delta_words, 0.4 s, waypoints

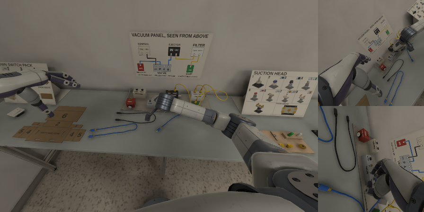R 9 511 475, 31 90 29, -63 -4 78, 12, tips 17 28 106, 17 66 108, 7 43 74, -10 41 66, -22 39 59. L -309 239 266, 16 94 31, -42 35 -84, 96, tips 15 12 123, 21 -106 124, 4 -106 125, -13 -107 122, -28 -104 102. Base. Head -13 46. Camera 616, 0 72 70, 100 0 0

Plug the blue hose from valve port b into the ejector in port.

R right 11 down 23 near 52 tipnear 19 ccw 3 tipleft 20 open 1t499500500i500500500m500500500r500500500l500500500 L right 0 tipaway 0 E500500
